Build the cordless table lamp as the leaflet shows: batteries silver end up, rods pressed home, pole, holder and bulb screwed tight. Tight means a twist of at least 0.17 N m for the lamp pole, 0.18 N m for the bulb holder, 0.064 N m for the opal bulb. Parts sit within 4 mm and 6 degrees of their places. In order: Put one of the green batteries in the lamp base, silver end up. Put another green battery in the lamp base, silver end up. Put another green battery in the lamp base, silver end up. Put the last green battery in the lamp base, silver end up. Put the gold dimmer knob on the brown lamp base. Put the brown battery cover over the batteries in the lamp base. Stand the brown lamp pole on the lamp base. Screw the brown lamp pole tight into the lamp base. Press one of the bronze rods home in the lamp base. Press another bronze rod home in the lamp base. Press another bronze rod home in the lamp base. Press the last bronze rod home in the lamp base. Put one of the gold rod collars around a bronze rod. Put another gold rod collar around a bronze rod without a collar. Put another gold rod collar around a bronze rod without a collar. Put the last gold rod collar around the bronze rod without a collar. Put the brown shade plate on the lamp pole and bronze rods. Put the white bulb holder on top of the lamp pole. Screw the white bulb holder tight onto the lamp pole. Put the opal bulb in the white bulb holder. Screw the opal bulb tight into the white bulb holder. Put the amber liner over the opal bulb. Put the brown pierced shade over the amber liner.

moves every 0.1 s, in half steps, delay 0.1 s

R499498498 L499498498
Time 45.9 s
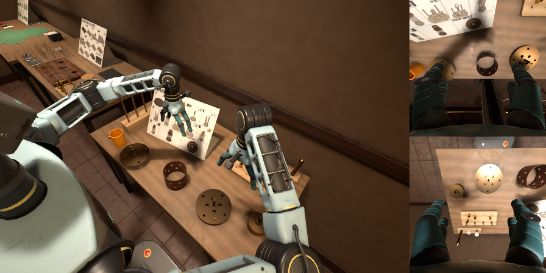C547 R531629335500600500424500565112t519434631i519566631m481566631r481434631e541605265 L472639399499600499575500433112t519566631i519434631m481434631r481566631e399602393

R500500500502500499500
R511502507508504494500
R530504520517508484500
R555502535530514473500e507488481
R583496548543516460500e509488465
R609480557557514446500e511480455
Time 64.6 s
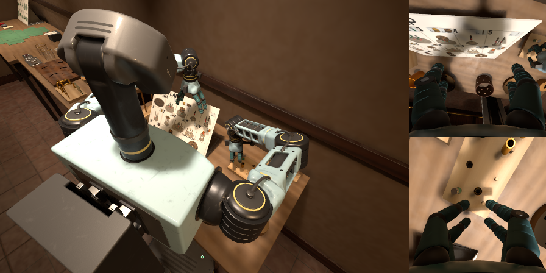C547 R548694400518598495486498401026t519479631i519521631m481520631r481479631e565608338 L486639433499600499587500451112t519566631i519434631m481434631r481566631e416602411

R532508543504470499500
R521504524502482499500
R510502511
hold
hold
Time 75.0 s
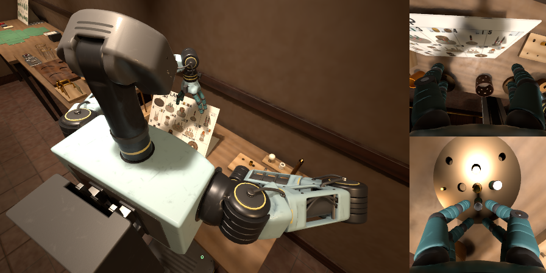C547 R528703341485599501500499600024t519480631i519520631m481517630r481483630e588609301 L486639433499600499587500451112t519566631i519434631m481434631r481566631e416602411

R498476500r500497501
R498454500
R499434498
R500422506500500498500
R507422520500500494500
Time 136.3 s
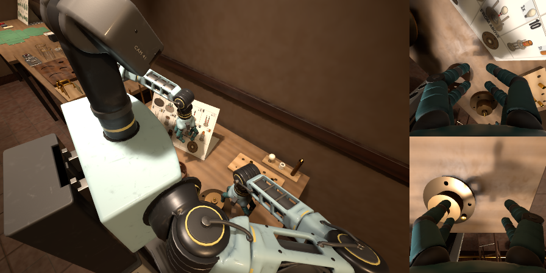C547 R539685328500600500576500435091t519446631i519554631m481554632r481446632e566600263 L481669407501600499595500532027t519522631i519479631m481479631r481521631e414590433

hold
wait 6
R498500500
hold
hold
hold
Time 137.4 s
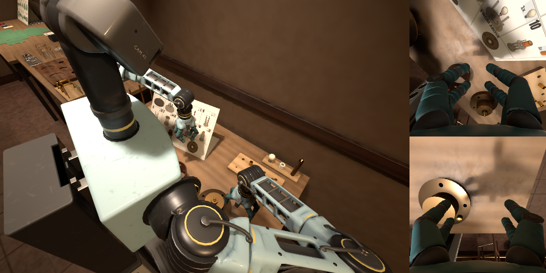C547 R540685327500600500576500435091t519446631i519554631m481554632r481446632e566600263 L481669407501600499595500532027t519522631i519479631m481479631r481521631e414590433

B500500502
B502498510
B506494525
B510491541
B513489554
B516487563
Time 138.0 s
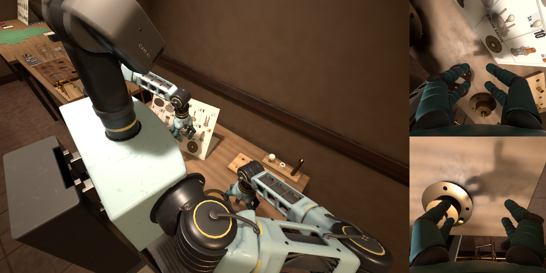C547 R542685335500600500582500442091t519446631i519554631m481554632r481446632e575600275 L476669409501600499592500540027t519522631i519479631m481479631r481521631e405590428

B517486570
B518486572
B517486570
B516487564
R499498498 B513489555
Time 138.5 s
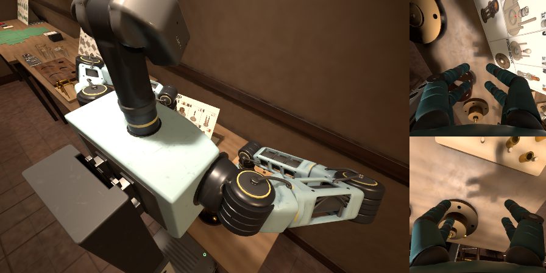C547 R544685355500600500593500462091t519446631i519554631m481554632r481446632e589600302 L463669412501600499580500560027t519522631i519479631m481479631r481521631e391590416

B510491542
B506494527
B503497512
hold
hold
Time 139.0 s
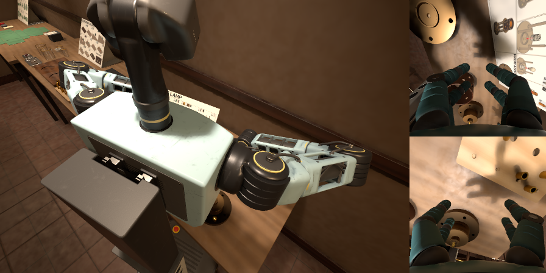C547 R543685367500600500597500475091t519446631i519554631m481554632r481446632e595600320 L455669412501600499571500570027t519522631i519479631m481479631r481521631e383590407

hold
hold
R521496497t500505500i500495500m500496500r500504500
R545492495t500511500i500489500m500490500r500510500
R581486492500498500500t500511500i500489500m500490500r500510500
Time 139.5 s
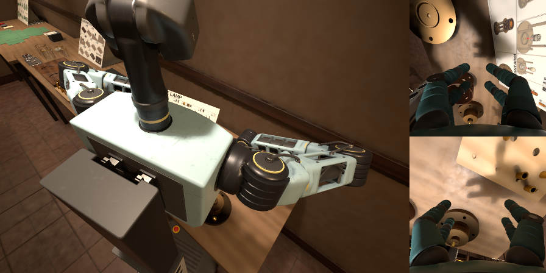C547 R545684367500600500597500475086t519449631i519552631m481552632r481448632e596599318 L455669412501600499571500570027t519522631i519479631m481479631r481521631e383590407

R607482492500496500500t500511500i500489500m500490500r500510500
R626478493t500511500i500489500m500490500r500510500
R633476495500496500500t500511500i500489500m500489500r500511500
R632474501t500512500i500489500m500489500r500511500
R630472509500496498500t500505500i500489500m500489500r500511500
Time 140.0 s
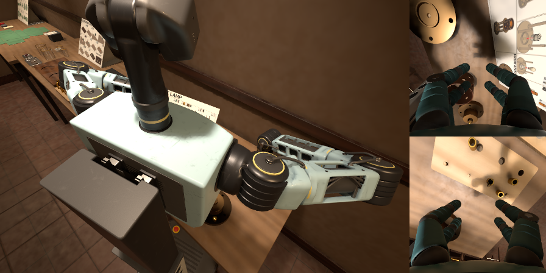C547 R566681365499600500597501477055t519466631i519536632m481538632r481462632e599594305 L455669412501600499571500570027t519522631i519479631m481479631r481521631e383590407

R628474516t500506499i500495499m500495499r500505499
R628474525500496498500i500495499m500494499r500506499
R628476531i500496499
R627474537500496498500t500506499i500490498m500489498r500510498e500488531
R623476542t500502500i500497500m500497500r500503500
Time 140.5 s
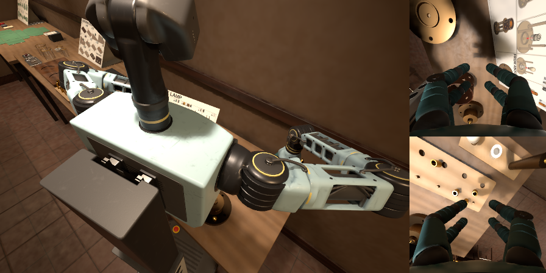C547 R597675370499600500598501480034t519475631i519525631m481527631r481474631e600591300 L455669412501600499571500570027t519522631i519479631m481479631r481521631e383590407

R617476544500496498500t500506499i500492498m500491498r500509498
R594480536t500497501i500504501m500503501r500497501
R569484528
R542490515501498496500
R521494507
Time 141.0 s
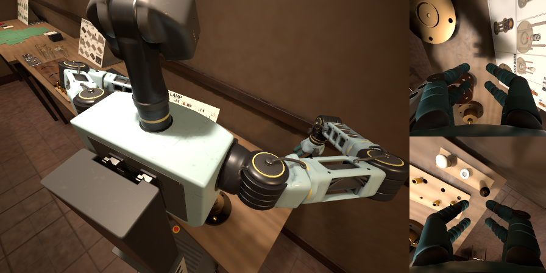C547 R619671377499600500598501482032t519476631i519524631m481524631r481476631e599591309 L455669412501600499572500570027t519522631i519479631m481479631r481521631e383590407

hold
hold
hold
hold
hold
R498498500
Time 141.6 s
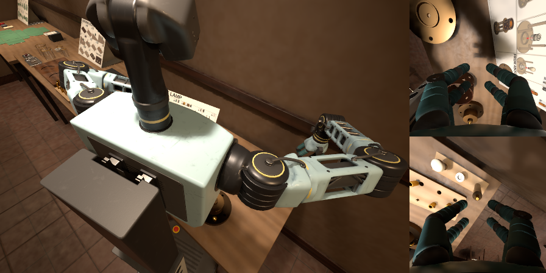C547 R621671378500600500599500483034t519475631i519525631m481525631r481475631e599591309 L455669412501600499571500570027t519522631i519479631m481479631r481521631e383590407

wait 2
R496514501
R496530501
R496546499
R499554498500500500500
R499554496
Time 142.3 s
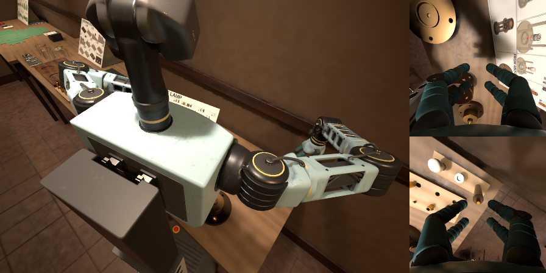C547 R620677378500600500598500483034t519475631i519525631m481525631r481475631e598593311 L455669412501600499571500570027t519522631i519479631m481479631r481521631e383590407

R499548498
R499534498
R498518500
hold
R500500498
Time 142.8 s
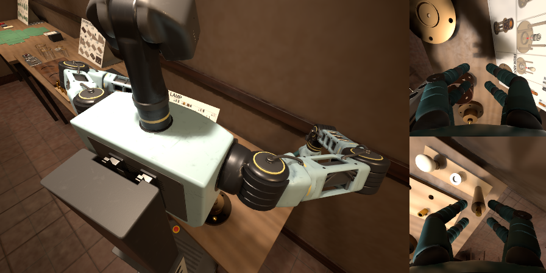C547 R620684378500600500599500483034t519475631i519525631m481525631r481475631e597596314 L455669412501600499571500570027t519522631i519479631m481479631r481521631e383590407

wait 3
Rt500506500i500495500m500494500r500506500
Rt500512500i500488500m500488500r500512500
Rt500512500m500488500r500512500
Rt500502499i500498499m500497499r500503499
Rt500504497i500493497m500494497r500505497
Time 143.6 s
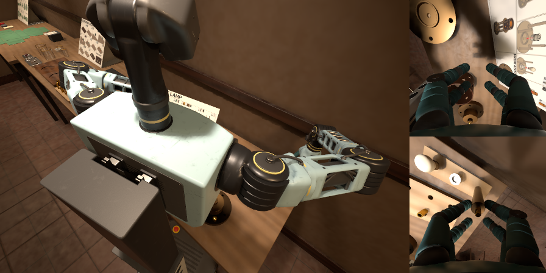C547 R620684378500600500599500483019t519484632i519518632m481515631r481485631e597596314 L455669412501600499571500570027t519522631i519479631m481479631r481521631e383590407

Rt500509495i500485493m500489494r500511494
R498496500t500512495i500481492m500485493r500515493
R496480499
R497460497t500512496i500481493m500492497r500508497
R499434498
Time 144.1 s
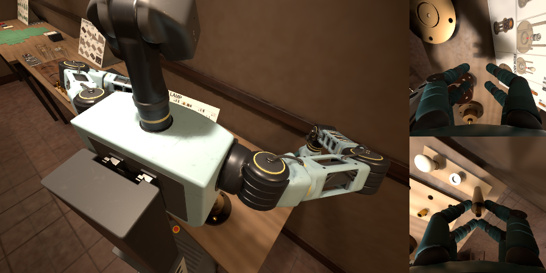C547 R620684378500600500599500483017t519484630i519517630m481506626r481494626e597596313 L455669412501600499571500570027t519522631i519479631m481479631r481521631e383590407

R492416498
R469418498
R441434497
R414458497
R402478496
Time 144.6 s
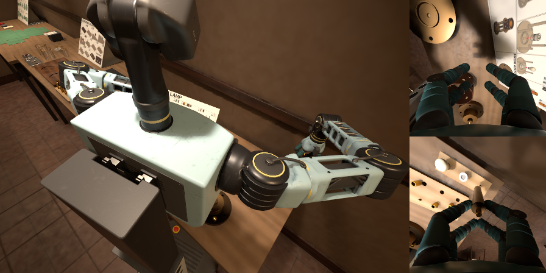C547 R615668378501600500599499483017t519485630i519517631m481506627r481494627e599590307 L455669412501600499571500570027t519522631i519479631m481479631r481521631e383590407

R412492496
R431496495
R456498495e500494506
R474498495
hold
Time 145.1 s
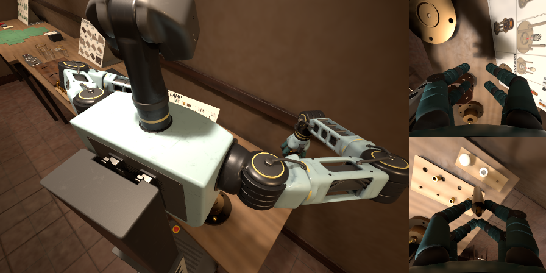C547 R600667378501600500599499483017t519485630i519517631m481506627r481494627e600589306 L455669412501600499571500570027t519522631i519479631m481479631r481521631e383591407

hold
hold
hold
B495502492
R498498500 B485505478
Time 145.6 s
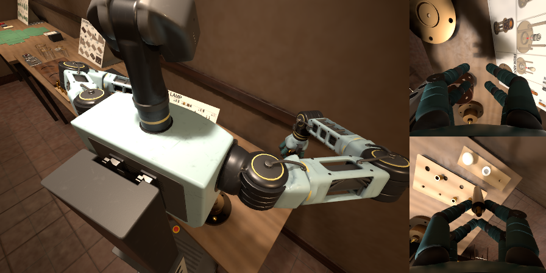C547 R599667378500600500599500483017t519485630i519517631m481506627r481494627e600588306 L455669412501600499571500570027t519522631i519479631m481479631r481521631e383591407

B475509462
B466513448
B459516438
B455518431
Rt500511496i500480491 B453519428
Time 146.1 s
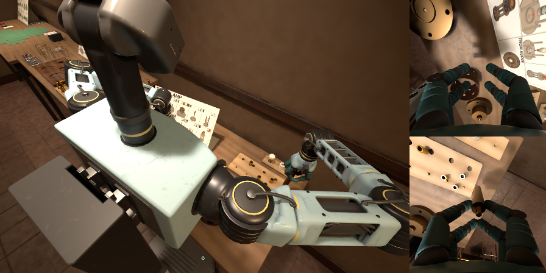C547 R595667343500600500594500466016t519485630i519517631m481506627r481494627e580588267 L459668402501600499583500556027t519522631i519479631m481479631r481521631e388591410

B454519429
B457517434
B463514443
B471511455
B480507469
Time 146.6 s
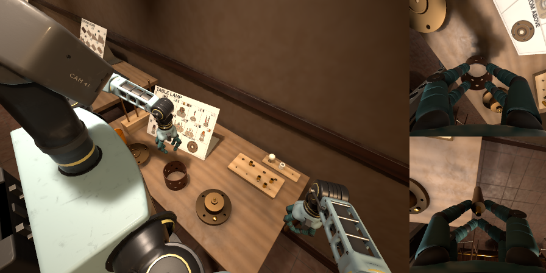C547 R580667298500600500583500445016t519485630i519517631m481506627r481494627e550589230 L462668387501600499594500535027t519522631i519479631m481479631r481521631e395591412

B490503485
hold
hold
hold
hold
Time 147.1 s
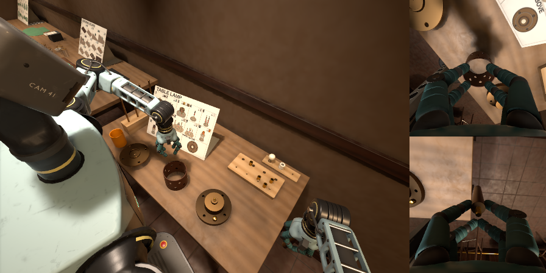C547 R577667292500600499581500441016t519485630i519517631m481506627r481494627e546589227 L463669386500600499595500531027t519522631i519479631m481479631r481521631e396591412

hold
R481494510500484500500
R469492525500466500500
R445488544500440500500
R427482558500420500500
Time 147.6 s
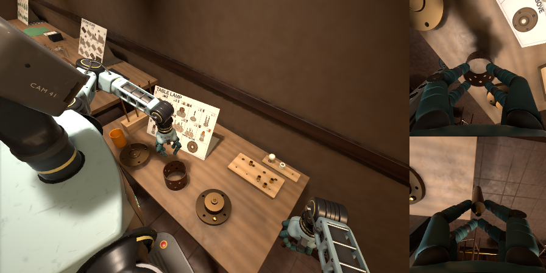C547 R574667294500600499587500451016t519485630i519517631m481506627r481494627e546588228 L463669385501600499595500531027t519522631i519479631m481479631r481521631e396591412

R415478567500408500500
R411478572500402500500
R411480574500400500500
R411480574502400500500e512490565
R411480572502402500500e509490570
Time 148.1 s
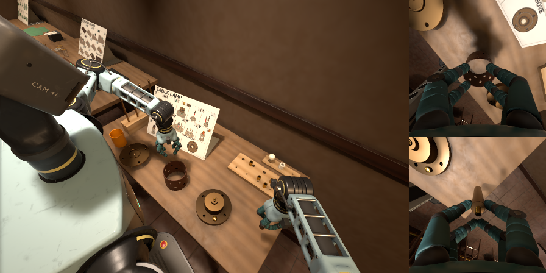C547 R557663310501600499598499519016t519485630i519517631m481506627r481494627e549588238 L463669385501600499595500531027t519522631i519479631m481479631r481521631e396591412

R411478572501402502500e507488576
R409478572500402502500
R410480570500400500500
R408482569502400500500
R410482570502402500500
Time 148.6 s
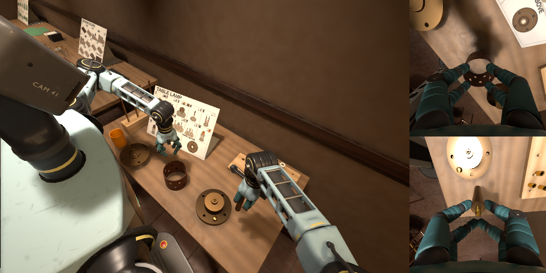C547 R541659325501600499566500576016t519485630i519517630m481506627r481494627e550586252 L463669385501600499595500531027t519522631i519479631m481479631r481521631e396591412

R415484565500404502500
R426490555500412502500
R445510538501440502500
R466528520502470500500
R483530508
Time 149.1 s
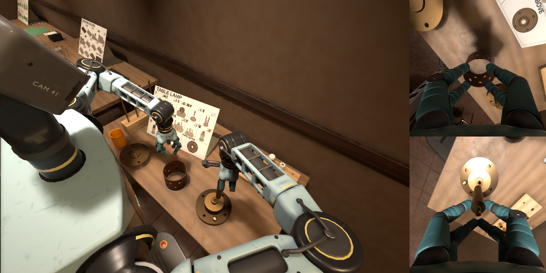C547 R524657339501600500504500600016t519485630i519517630m481506627r481494627e547586268 L462669386501600499595500531027t519522631i519479631m481479631r481521631e396591412

R493520502
hold
hold
hold
hold
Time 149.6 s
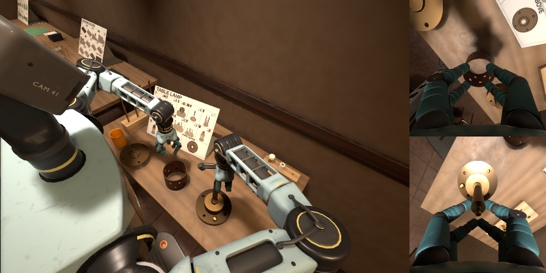C547 R522662341501600500500500600016t519485630i519517630m481506627r481494627e547588271 L462669385501600499595500531027t519522631i519479631m481479631r481521631e396591412

hold
R501498496
R501498494
hold
hold
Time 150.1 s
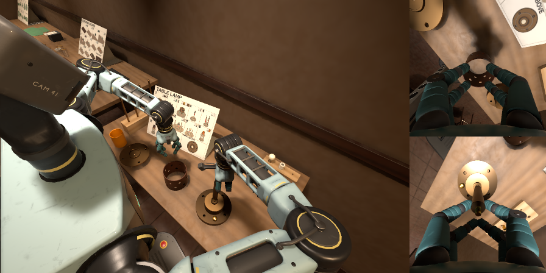C547 R522662341501600500501500600016t519485630i519517630m481506627r481494627e547588270 L462669385501600499595500531027t519522631i519479631m481479631r481521631e396591412

hold
hold
R497498497
R497498495
R495502495
R497508495
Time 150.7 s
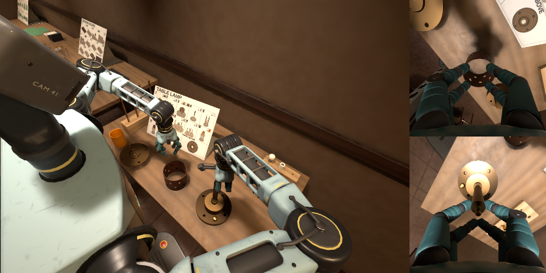C547 R522662340501600500501500600016t519485630i519517630m481506627r481494627e547588270 L462669385501600499595500531027t519522631i519479631m481479631r481521631e396591412

R499512498
R499512498
R499512498
R499512498
R499514498
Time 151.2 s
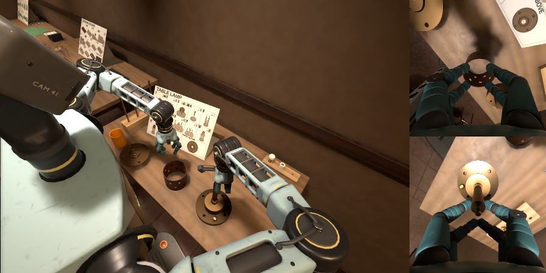C547 R521665340501600500501500600016t519485630i519517630m481506627r481494627e547589271 L462669385501600499595500531027t519522631i519479631m481479631r481521631e396591412

R499512498
R499512498
R499510498
R499508496
R499498498
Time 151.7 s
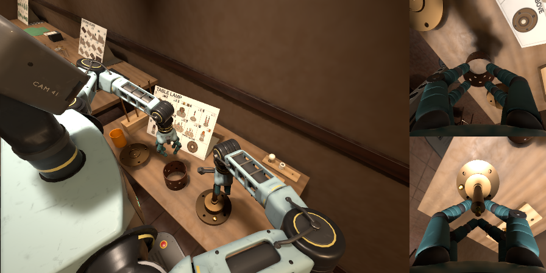C547 R521667340501600500501500600016t519485630i519517630m481506627r481494627e546591271 L463669385501600499595500531027t519522631i519479631m481479631r481521631e396591412

hold
hold
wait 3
R497498495500512500500
R496498493500530500500
R495498488500556500500
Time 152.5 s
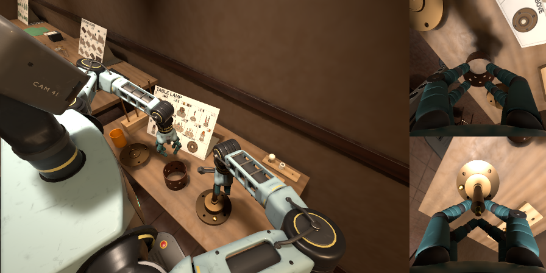C547 R521667340501600500507500600016t519485630i519517630m481506627r481494627e547591271 L463669385501600499595500531027t519522631i519479631m481479631r481521631e396591412

R494498484500578500500
R490498481500604500500
R485498480500622500500
R482500481500632500500
R479500484500636500500
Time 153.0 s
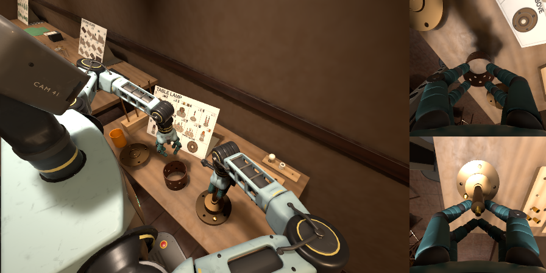C547 R520667336501600499574500568016t519485630i519517630m481506627r481494627e547593268 L463669385501600499595500531027t519522631i519479631m481479631r481521631e396591412

R476500488500638500500
R475498494500638500500
R476498498500638500500
R476500504500638500500
R477500509500638498500e494510515
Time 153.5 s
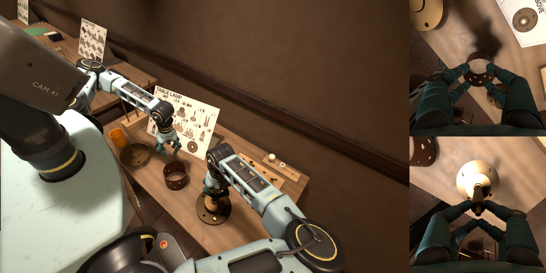C547 R514667334500600499596500472016t519485630i519517630m481506627r481494627e547596269 L462669385501600499595500531027t519522631i519479631m481479631r481521631e396591412

R481500512500638498500
R483500516500638500500
R489500518500638500500
R493498519500638500500
R497498520500636498500
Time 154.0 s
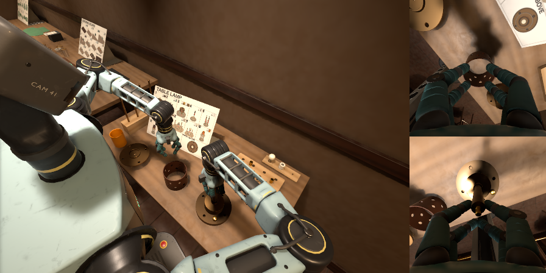C547 R510667338499600499526499403016t519485630i519517630m481506627r481494627e545599272 L462669385501600499595500531027t519522631i519479631m481479631r481521631e396591412

R503500521500638498500
R508500518500638498500
R512498518500638500500
R515498514500638500500
R520500509500638500500
